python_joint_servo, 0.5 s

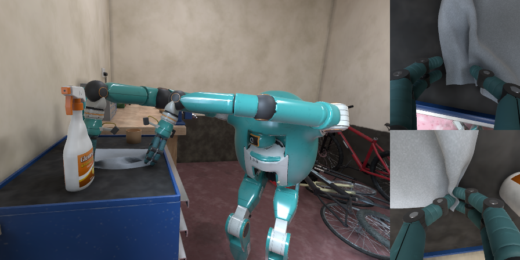R joints 118 65 -78 40 95 -85 -45, 703 -436 19, 16 -1 -99, 68 73 10, 0, tips 0 -8 146, 12 5 147, -12 5 147. L joints 138 -7 -80 36 -98 71 -56, 556 -304 20, 41 -22 -89, -63 -77 -10, 40, tips 0 31 145, 12 -26 146, -12 -27 147. Torso joints 317. Camera 1120 220 289, -84 -50 -20, -52 85 5
right.servo_j([2.065, 1.140, -1.369, 0.692, 1.663, -1.492, -0.791])
right.gripper.move(0.000)
right.move_thumb(0.000, -0.008, 0.146)
right.move_index(0.012, 0.005, 0.147)
right.move_middle(-0.012, 0.005, 0.147)
left.servo_j([2.405, -0.117, -1.399, 0.629, -1.703, 1.237, -0.970])
left.gripper.move(0.040)
left.move_thumb(0.000, 0.031, 0.145)
left.move_index(0.012, -0.026, 0.146)
left.move_middle(-0.012, -0.027, 0.147)
torso.move(0.317)

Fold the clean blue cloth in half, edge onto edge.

right.servo_j([2.061, 1.135, -1.369, 0.685, 1.663, -1.489, -0.795])
right.move_thumb(0.000, 0.002, 0.142)
right.move_index(0.012, -0.004, 0.143)
right.move_middle(-0.012, -0.003, 0.144)
left.servo_j([2.401, -0.134, -1.392, 0.604, -1.695, 1.232, -0.986])
left.gripper.move(0.035)
left.move_thumb(0.000, 0.027, 0.145)
left.move_middle(-0.012, -0.026, 0.146)
